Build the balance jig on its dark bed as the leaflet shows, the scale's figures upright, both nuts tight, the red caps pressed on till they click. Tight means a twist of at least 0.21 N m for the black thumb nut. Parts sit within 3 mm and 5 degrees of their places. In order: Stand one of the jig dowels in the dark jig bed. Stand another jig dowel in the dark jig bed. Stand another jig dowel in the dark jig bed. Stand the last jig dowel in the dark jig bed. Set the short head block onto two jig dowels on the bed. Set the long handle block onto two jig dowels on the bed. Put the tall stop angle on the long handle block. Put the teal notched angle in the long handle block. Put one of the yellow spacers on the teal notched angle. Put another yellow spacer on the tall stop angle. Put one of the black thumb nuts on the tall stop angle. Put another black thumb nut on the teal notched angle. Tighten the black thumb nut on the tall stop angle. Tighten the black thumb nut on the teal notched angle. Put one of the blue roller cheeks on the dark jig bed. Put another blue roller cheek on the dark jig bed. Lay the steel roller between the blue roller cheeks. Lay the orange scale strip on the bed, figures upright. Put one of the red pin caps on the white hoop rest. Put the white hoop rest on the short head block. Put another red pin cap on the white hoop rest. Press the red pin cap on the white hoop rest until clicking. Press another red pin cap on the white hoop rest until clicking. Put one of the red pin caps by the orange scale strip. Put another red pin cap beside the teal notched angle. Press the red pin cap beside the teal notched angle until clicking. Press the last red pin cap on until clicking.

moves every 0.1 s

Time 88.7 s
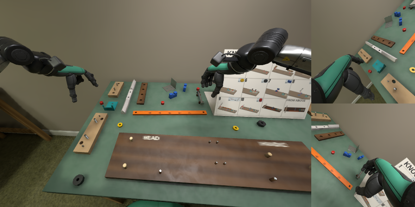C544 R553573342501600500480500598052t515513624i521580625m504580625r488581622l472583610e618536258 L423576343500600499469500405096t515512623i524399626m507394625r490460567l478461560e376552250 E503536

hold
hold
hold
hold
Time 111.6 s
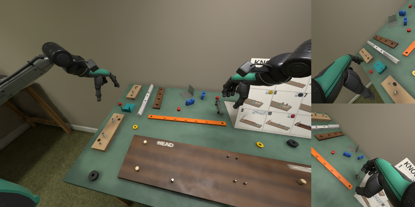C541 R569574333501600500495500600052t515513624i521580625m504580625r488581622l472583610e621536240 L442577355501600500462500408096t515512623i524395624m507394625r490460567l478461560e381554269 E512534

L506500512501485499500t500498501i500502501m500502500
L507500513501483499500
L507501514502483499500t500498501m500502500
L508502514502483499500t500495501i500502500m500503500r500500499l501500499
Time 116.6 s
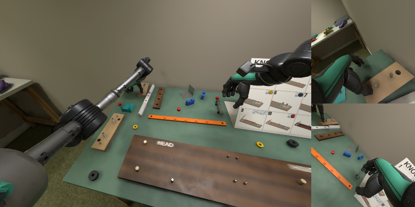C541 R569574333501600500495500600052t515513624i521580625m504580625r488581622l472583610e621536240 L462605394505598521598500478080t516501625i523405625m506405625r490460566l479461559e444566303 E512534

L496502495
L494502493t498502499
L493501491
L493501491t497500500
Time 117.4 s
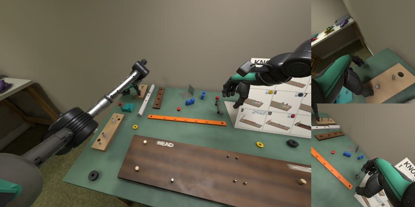C541 R569574333501600500495500600052t515513624i521580625m504580625r488581622l472583610e621536240 L457605388505598521598500478083t516503624i523405625m506405625r490460566l479461559e435571300 E512534

L493501493
L494501493t497497500
L495501494
L497501496t498497500
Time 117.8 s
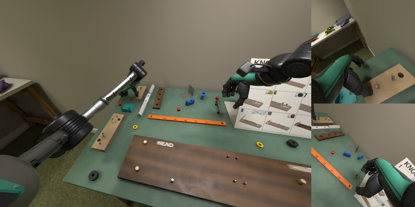C541 R569574333501600500495500600052t515513624i521580625m504580625r488581622l472583610e621536240 L455605385505598521598500478081t515502624i523405625m506405625r490460566l479461559e431573299 E512534

hold
hold
hold
L499495499
L499488499
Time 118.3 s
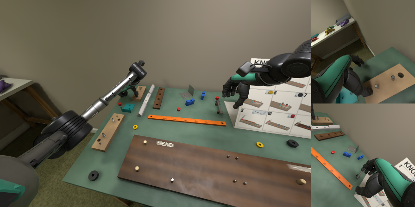C541 R569574333501600500495500600052t515513624i521580625m504580625r488581622l472583610e621536240 L455605385505598520598500478080t514501624i523405625m506405625r490460566l479461559e431573299 E512534

L499480501t499499501
L502478502t501501500
L509481505500502500500t502502500
L516487509500504500500
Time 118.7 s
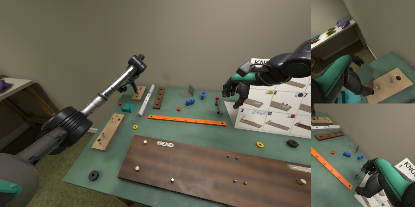C541 R569574333501600500495500600052t515513624i521580625m504580625r488581622l472583610e621536240 L456597386505598520597500477080t514501624i523405625m506405625r490460566l479461559e432570301 E512534

L521492512500506500500
L522496513500506500500
L521498512500506500500
L518498511501505500500
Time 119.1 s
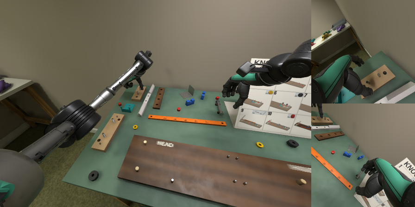C541 R569574333501600500495500600052t515513624i521580625m504580625r488581622l472583610e621536240 L465595391506598519595500469081t515502624i523405625m506405625r490460566l479461559e440565303 E512534

L513498508501504500500
L509498506
L505500503500501500500
hold
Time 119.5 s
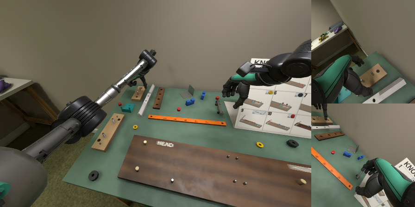C541 R569574333501600500495500600052t515513624i521580625m504580625r488581622l472583610e621536240 L469595394507598519594500465081t515502624i523405625m506405625r490460566l479461559e444563304 E512534

hold
hold
L500503500500497500500t500499500i500502500
L500507499500494500500t500497500i500504500m500503500
L501511499500491499500t500496501i500503501m500502500
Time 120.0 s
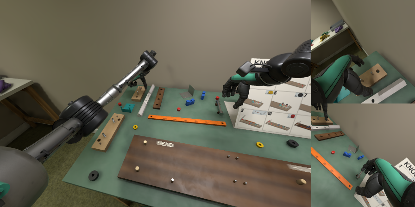C541 R569574333501600500495500600052t515513624i521580625m504580625r488581622l472583610e621536240 L469596394506598520595500469079t515500624i523407625m506406625r490460566l479461559e446563304 E512534

L501513499500490499500t500491501i500505501m500505500r500500498l500500499
L500514500501492500500t500499500i500502500m500501500r500500501l500500501
L500514500501496500500t500495500i500504500m500503500r500500499l500500499
L500516500500498500500t500503499i500499500m500500499r500500501l500500501
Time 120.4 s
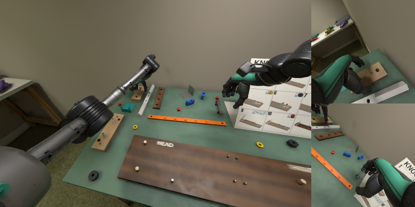C541 R569574333501600500495500600052t515513624i521580625m504580625r488581622l472583610e621536240 L469602394505598521598500480070t515496625i523411625m506409625r490460566l479461559e450563304 E512534

L500515500m500500499
L500511500m500499500
L499507499t500501500
hold
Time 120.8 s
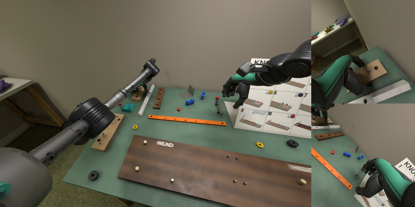C541 R569574333501600500495500600052t515513624i521580625m504580625r488581622l472583610e621536240 L469607394504598521598500481073t515497624i523410626m506409625r490460566l479461560e451565303 E512534

hold
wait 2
Lt500497500i500501500m500503500
L500500500t500492500i500507500m500508500
Lt500488500i500510500m500512500
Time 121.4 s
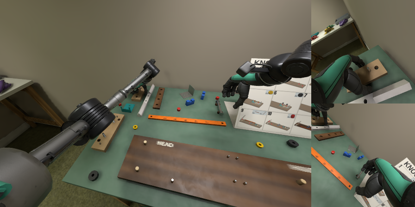C541 R569574333501600500495500600052t515513624i521580625m504580625r488581622l472583610e621536240 L469607393504598521598500481071t515496624i523410626m506410625r490460566l479461560e451565303 E512534

Li500510500m500506500
Lt500496500i500504500m500505500
Lt500501500i500500499m500501500
Lt501493499i500503499m500505499r500500499l500500499
Lt501485498i500507499m500507498r500500497l501500497
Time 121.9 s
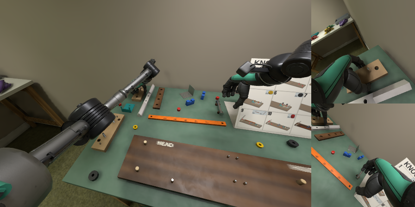C541 R569574333501600500495500600052t515513624i521580625m504580625r488581622l472583610e621536240 L469607394504598521598500481053t515487624i523419625m506419625r490460565l478461559e451565303 E512534

Lt501480497i499509499m500510498
L500499500r500500497
Lt501480497i499511499m500511498r500500497l501500498
Lt501482497i500510499l500500498
Lt501483498m500510499r500500497l500500498
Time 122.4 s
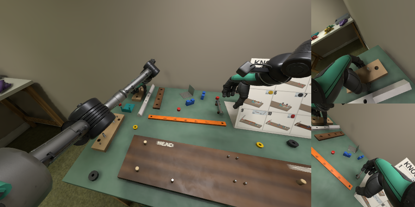C541 R569574333501600500495500600052t515513624i521580625m504580625r488581622l472583610e621536240 L469607394504598521598500481051t515486624i523420625m507420625r490460562l479461556e451565303 E512534

Lt501484498i500508500m499509499r500500497l500500498
Lt501485498i499507499m499508498l500499498
Lt501487499i499506500m499507499r500499497l500499498
L500496500t501488499i499505500m500506499l500499498
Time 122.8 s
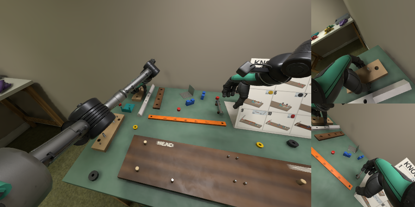C541 R569574333501600500495500600052t515513624i521580625m504580625r488581622l472583610e621536240 L469607394504598521598500481051t515487624i524420625m506420625r490460559l479460553e451565303 E512534

L500493499t501489499
L500489499r500499499l500499499
L500487498l500499499
L499484498
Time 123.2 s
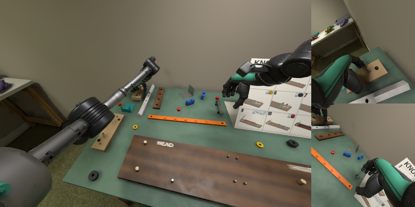C541 R569574333501600500495500600052t515513624i521580625m504580625r488581622l472583610e621536240 L469604393504598521598500481051t515487624i523420626m506420626r490459557l478459551e450564304 E512534

L499484498t500489499r499498499
L499484497e494495503
L500485497
L499485497
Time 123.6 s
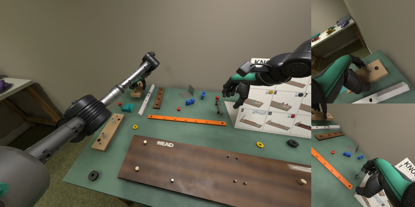C542 R569574333501600500495500600052t515513624i521580625m504580625r488581622l472583610e621536240 L469597392504598521598500481052t515487624i523420626m506420626r490457556l478458551e448562304 E512534

L500485497
L499486497
L500487498
L499490498
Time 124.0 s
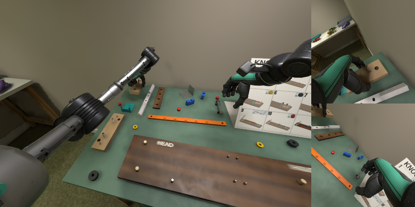C542 R569574333501600500495500600052t515513624i521580625m504580625r488581622l472583610e621536240 L469591391504598521598500481052t515487624i523420626m506420626r490457556l478458551e447561305 E512534

L500493499
L500496499
hold
hold
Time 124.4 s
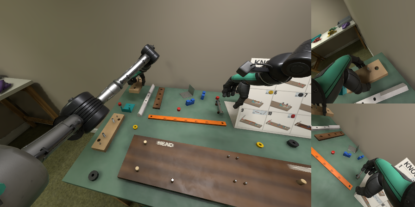C542 R569574333501600500495500600052t515513624i521580625m504580625r488581622l472583610e621536240 L469590391504598521598500481052t515487624i523420626m506420626r490457556l478458551e447560305 E512534

hold
L499499497500504500500
L499497494500509500500
L498496491500512500500
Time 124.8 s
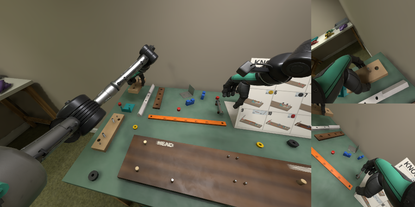C542 R569574333501600500495500600052t515513624i521580625m504580625r488581622l472583610e621536240 L469589389506598521596500472052t515487624i523420626m506420626r490457556l478458551e444562304 E512534

L498496489500514500500
L498495488501516501500
L499495488501517501500
L499495488500517500500
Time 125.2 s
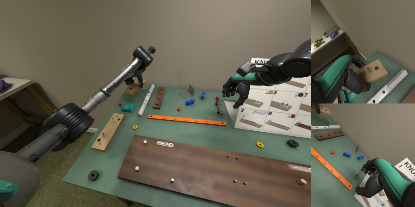C542 R569574333501600500495500600052t515513624i521580625m504580625r488581622l472583610e621536240 L468587384510598520587501451052t515487624i523420626m506420626r490457556l478458551e433568301 E512534

L499495487500518500500e473505492
L498495487500518501500e473503492
L498495488500517501500e476503491
L499495488500517500500e478503490
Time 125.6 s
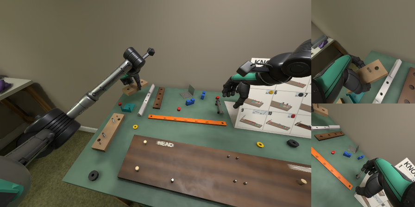C542 R569574333501600500495500600052t515513624i521580625m504580625r488581622l472583610e621536240 L468586379513598517572502430051t515487624i523420626m506420626r490457556l478458551e423570298 E512534

L500495488501517500500
L500496488500517500500
L500496488500517500500
L500496488500518500500
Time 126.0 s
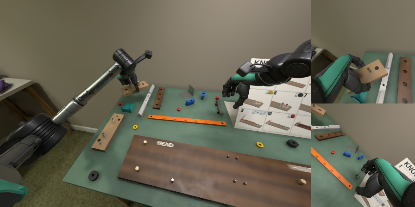C541 R569574333501600500495500600052t515513624i521580625m504580625r488581622l472583610e621536240 L468584374517598514552503414051t515487624i523420626m506420626r490457556l478458551e414571294 E512534

L501496488500518500500
L501497488500517500500
L501497488500517500500
L502497488500517500500
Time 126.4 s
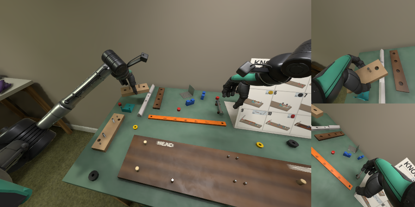C541 R569574333501600500495500600052t515513624i521580625m504580625r488581622l472583610e621536240 L469583369519598509528503404051t515487624i523420626m506420626r490457556l478458551e407571289 E512534

L503498488500517500500
L503498488500517500500
L503498488500517500500e486495492
L504498488500518500500
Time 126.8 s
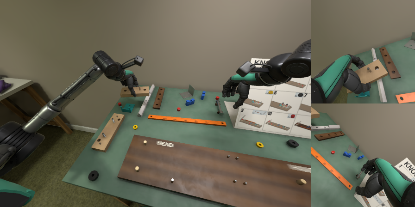C541 R569574333501600500495500600052t515513624i521580625m504580625r488581622l472583610e621536240 L470583364521598504503504400051t515487624i523420626m506420626r490457556l478458551e401570286 E512534

L504499488500518499500
L503499489500517499500
L503499489500517500500
L504498488500517500500
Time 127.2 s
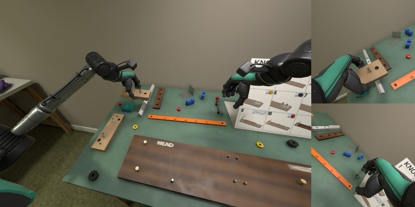C541 R569574333501600500495500600052t515513624i521580625m504580625r488581622l472583610e621536240 L472582359521598499477504403051t515487624i523420626m506420626r490457556l478458551e397568283 E512534

L504499488499517500500
L504499488500517500500
L504499489500517500500
L504499489500517500500
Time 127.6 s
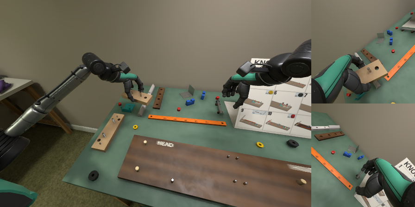C541 R569574333501600500495500600052t515513624i521580625m504580625r488581622l472583610e621536240 L474582353520598493454503411051t515487624i523420626m506420626r490457556l478458551e395568281 E512534

L504498488500518500500
L504499488500518500500
L504499488499517500500
L505500487499517500500
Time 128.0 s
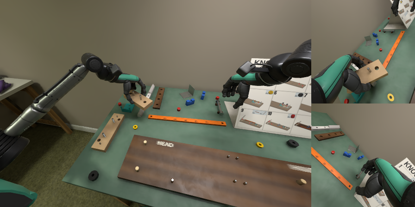C541 R569574333501600500495500600052t515513624i521580625m504580625r488581622l472583610e621536240 L476582348517598488433503426051t515487624i523420626m506420626r490457556l478458551e395568281 E512534

L505499487500517500500
L504500488500517500500
L504499488500517500500
L505500487500518500500
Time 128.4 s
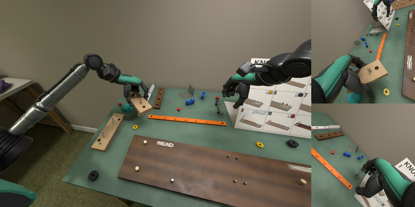C541 R569574333501600500495500600052t515513624i521580625m504580625r488581622l472583610e621536240 L477582343514598485416503446051t515487624i523420626m506420626r490457556l478458551e397568282 E512534

L505500487499518500500
L505500487499517500500
L505500487500517500500
L505500488500517500500
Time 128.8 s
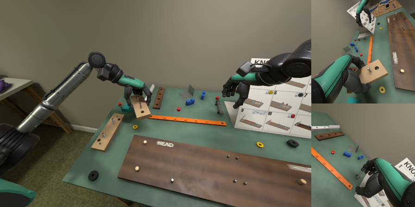C541 R569574333501600500495500600052t515513624i521580625m504580625r488581622l472583610e621536240 L479583338510598482406503466051t515487624i523420626m506420626r490457556l478458551e399569284 E512534

L505500488500517500500
L505500487500517500500
L505500487500517500500
L505500487499517500500
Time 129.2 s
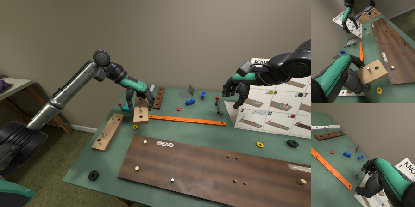C541 R569574333501600500495500600052t515513624i521580625m504580625r488581622l472583610e621536240 L481583332504598480400503494052t515487624i523420626m506420626r490457556l478458551e403570287 E512534

L505500487499517500500
L504500488500516500500
L504500490500514500500
L503499492500511501500
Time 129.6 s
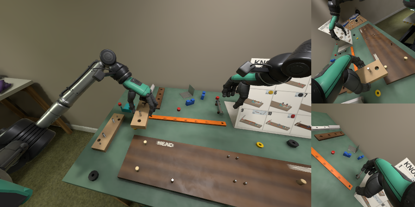C541 R569574333501600500495500600052t515513624i521580625m504580625r488581622l472583610e621536240 L483583327500598479401503516052t515487624i523420626m506420626r490457556l478458551e407571289 E512534

L503499494500507500500
L502499496500504500500
hold
hold
hold
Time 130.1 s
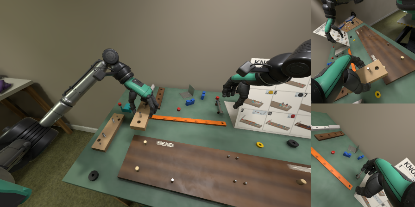C541 R569574333501600500495500600052t515513624i521580625m504580625r488581622l472583610e621536240 L484583326498598479402503521052t515487624i523420626m506420626r490457556l478458551e408571290 E512534

B496500500
B484499500
B468498500
B456497501
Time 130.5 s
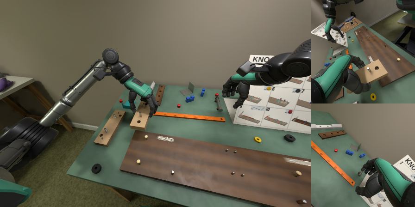C542 R569575332501600499494501600052t515513624i521580625m504580625r488581622l472583610e621536240 L483584325498598478402503521052t515487624i523420626m506420626r490457556l478458551e408570291 E512534

B451497501
B455497500
B466498500
B483499500
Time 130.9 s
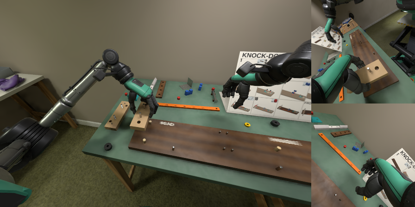C541 R570574333501600501495499600052t515513624i521580625m504580625r488581622l472583610e621537242 L484583326498598480402503521052t515487624i523420626m506420626r490457556l478458551e409571292 E512534

hold
hold
hold
hold
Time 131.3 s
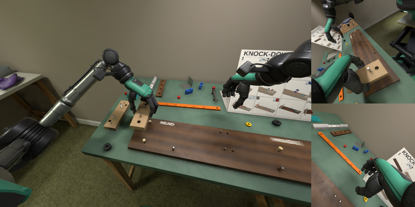C542 R569575333501600500495500600052t515513624i521580625m504580625r488581622l472583610e621536239 L483583326498598479402503521052t515487624i523420626m506420626r490457556l478458551e408571289 E512534

hold
hold
hold
E500501
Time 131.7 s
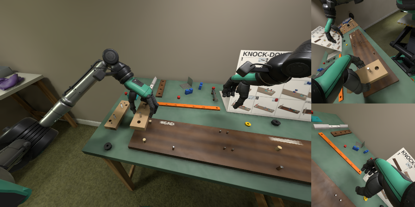C542 R569574333501600500495500600052t515513624i521580625m504580625r488581622l472583610e621536240 L483583326498598479402503521052t515487624i523420626m506420626r490457556l478458551e408571290 E512534

E500510
E500526
E500536
E500530
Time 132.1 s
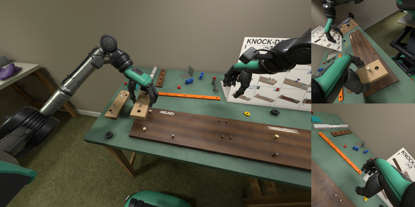C547 R570572334501600500495500600052t515513624i521580625m504580625r488581622l472583610e621534241 L484581327498598479402503521052t515487624i523420626m506420626r490457556l478458551e408569291 E512540

hold
hold
hold
hold
hold
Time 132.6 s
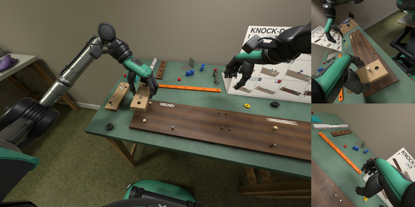C549 R570571334501600500495500600052t515513624i521580625m504580625r488581622l472583610e621533241 L484580327498598479402503521052t515487624i523420626m506420626r490457556l478458551e408568291 E512542

hold
L502503496
L504506492
L506511487
L508514485499500500500
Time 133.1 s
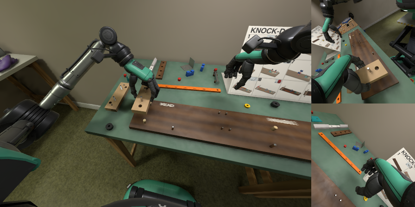C550 R570571334501600500495500600052t515513624i521580625m504580625r488581622l472583610e621533241 L485582325498598479402503521052t515487624i523420626m506420626r490457556l478458551e408569290 E512542

L507518487
L504519492
L501516496
L500511499
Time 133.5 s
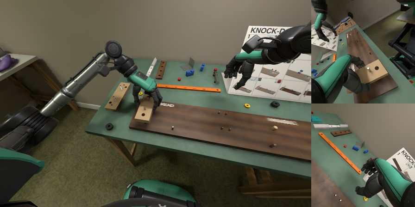C550 R570571334501600500495500600052t515513624i521580625m504580625r488581622l472583610e621533241 L487590320498598478402503521052t515487624i523420626m506420626r490457556l478458551e407572287 E512542

L500506500
hold
hold
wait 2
L500500499
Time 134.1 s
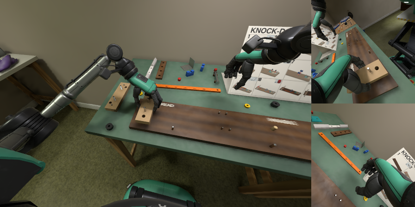C550 R570571334501600500495500600052t515513624i521580625m504580625r488581622l472583610e621533241 L487592320498598478402503521052t515487624i523420626m506420626r490457556l478458551e407573287 E512542

L500501499
L500502499500499500500
L500503499
L500503500
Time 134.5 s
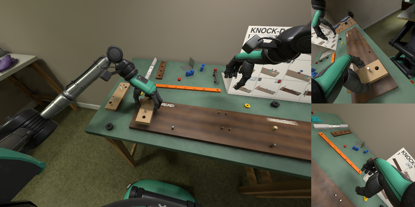C550 R570571334501600500495500600052t515513624i521580625m504580625r488581622l472583610e621533241 L487594320498598478402503520052t515487624i523420626m506420626r490457556l478458551e406573286 E512542

L500502500
L500502500
L500502499
L500503499
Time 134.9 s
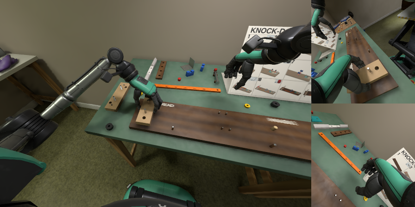C550 R570571334501600500495500600052t515513624i521580625m504580625r488581622l472583610e621533241 L487595320498598478402503520052t515487624i523420626m506420626r490457556l478458551e406574286 E512542

L500502500
L500502500
L500501500
L500501500
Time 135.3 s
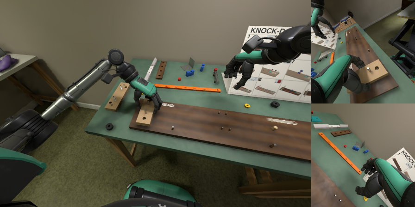C550 R570571334501600500495500600052t515513624i521580625m504580625r488581622l472583610e621533241 L487596320498598478402503520052t515487624i523420626m506420626r490457556l478458551e406574285 E512542

hold
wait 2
L500500500
L500501500
L500502500
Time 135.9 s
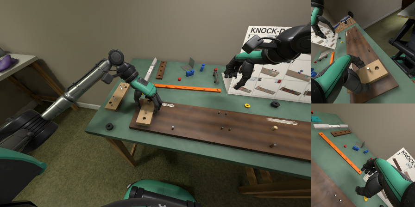C550 R570571334501600500495500600052t515513624i521580625m504580625r488581622l472583610e621533241 L487596320498598478402503520052t515487624i523420626m506420626r490457556l478458551e406574285 E512542

L499503500
L499503499
L500503499
L500503500
